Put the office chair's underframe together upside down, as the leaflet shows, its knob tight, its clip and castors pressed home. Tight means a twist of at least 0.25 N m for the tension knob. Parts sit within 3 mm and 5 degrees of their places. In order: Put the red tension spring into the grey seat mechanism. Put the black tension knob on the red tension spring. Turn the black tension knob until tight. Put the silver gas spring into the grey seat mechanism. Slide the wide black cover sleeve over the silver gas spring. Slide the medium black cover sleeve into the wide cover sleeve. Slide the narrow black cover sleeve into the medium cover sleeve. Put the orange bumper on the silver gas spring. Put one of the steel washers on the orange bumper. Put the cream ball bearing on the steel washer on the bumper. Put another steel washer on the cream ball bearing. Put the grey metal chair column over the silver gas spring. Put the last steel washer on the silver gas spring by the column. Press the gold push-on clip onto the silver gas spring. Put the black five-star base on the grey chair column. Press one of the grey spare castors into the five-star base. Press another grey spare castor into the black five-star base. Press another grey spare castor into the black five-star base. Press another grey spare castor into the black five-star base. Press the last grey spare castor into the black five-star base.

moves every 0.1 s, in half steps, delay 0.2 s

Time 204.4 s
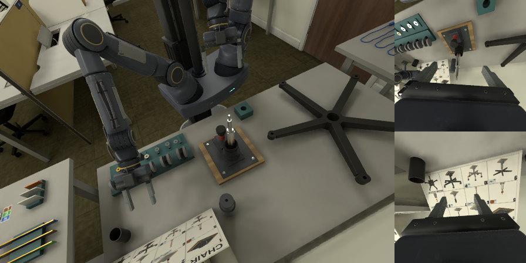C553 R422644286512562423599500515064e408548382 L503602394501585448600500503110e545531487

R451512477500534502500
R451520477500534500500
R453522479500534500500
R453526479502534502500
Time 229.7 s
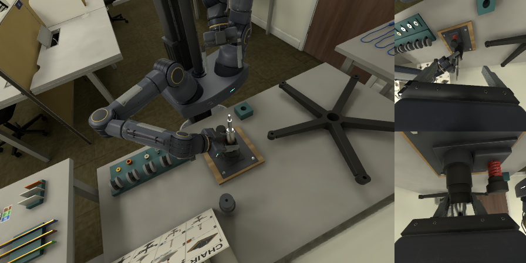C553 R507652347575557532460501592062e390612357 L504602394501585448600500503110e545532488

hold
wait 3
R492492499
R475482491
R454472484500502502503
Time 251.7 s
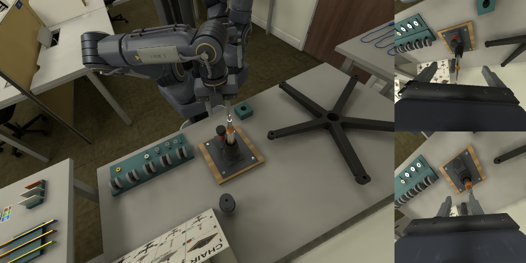C553 R490605346500600500600500496043e414551373 L504602394501585448600501503110e545531488

R411500510500486502500e437502554
R413502511500486500500
R409512510502486500496
R408526514502484502508
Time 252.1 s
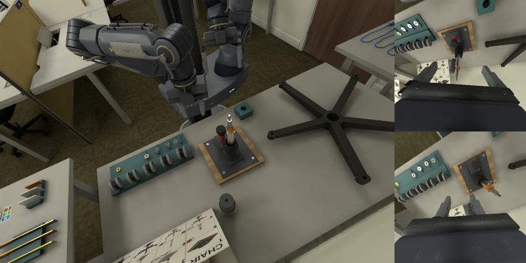C553 R471605348500600499600500507045e400551385 L504602394501585448600501503110e545531488

R416538517500486502500
R421548518500486500500
R429556522500486500500
R430564526500488500500
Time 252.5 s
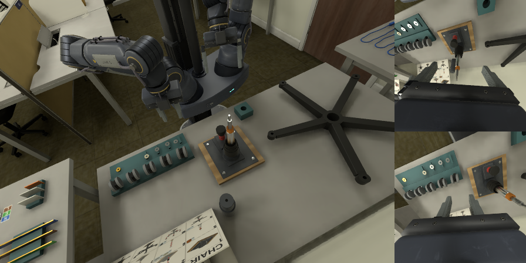C553 R452612351500600500598500518042e383565390 L504602394501585448600500503110e545531488

R434566527500488502500
R435566525500488502500
R435564523500488500500e453574546
R433566522500488500503
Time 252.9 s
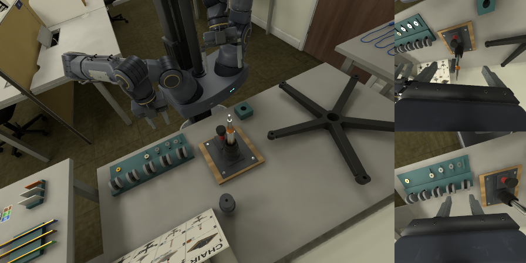C553 R437626356500600500596500528042e371580398 L503602394501585448600500503110e545531488

R437568521500490502500
R441570522500490502500
R454570518502490502500
R465572514500492502497e487558538
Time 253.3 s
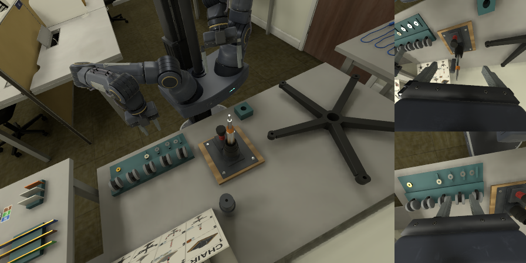C553 R423641360500600499593500536045e363595411 L503602394501585448600500503110e545531488

R477570506
R483572503500498500500
R490574500500500500508e494546509
R494572499 Le498492498
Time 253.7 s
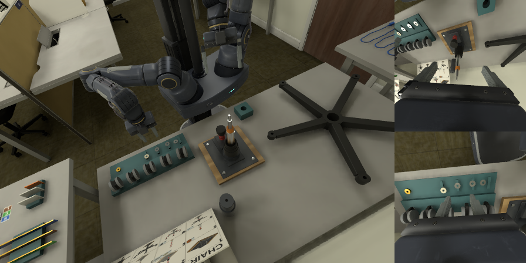C553 R416655362500600500592500540045e361604417 L503602394501585448600500503110e545532488

R498558500
R498542500
R500518500500500502497
hold
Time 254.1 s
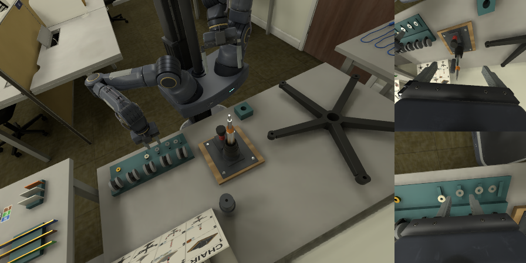C553 R414671362500600500592500540043e360615418 L503602394501585448600500503110e545531488

R502498500500500500500
R500498500500500500508
hold
hold
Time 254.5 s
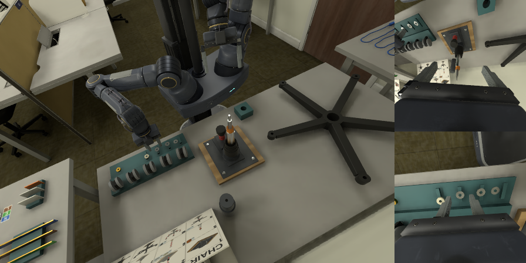C553 R414673362500600500592500540043e360615418 L503602394501585447600500503110e545531488

hold
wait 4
R504498501500500500503
hold
hold
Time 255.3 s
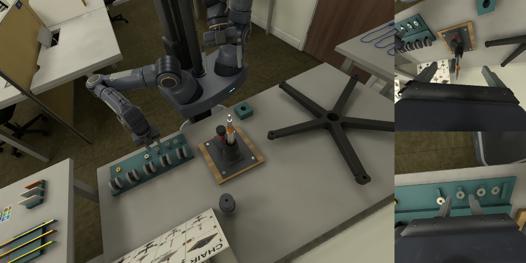C553 R414673362499600500592500540041e360615418 L503602394501585447600500503110e545531488

hold
R500498500500500500497
hold
hold
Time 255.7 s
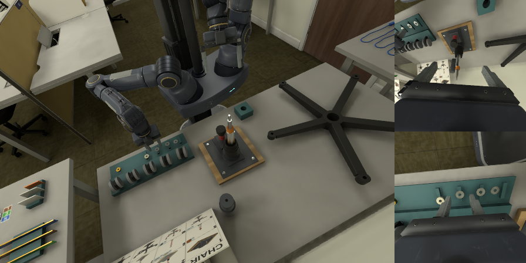C553 R415673362500600500592500540044e360615418 L503602394501585447600500503110e545531488

R502500502498500500508
hold
R502498502500500500500
hold
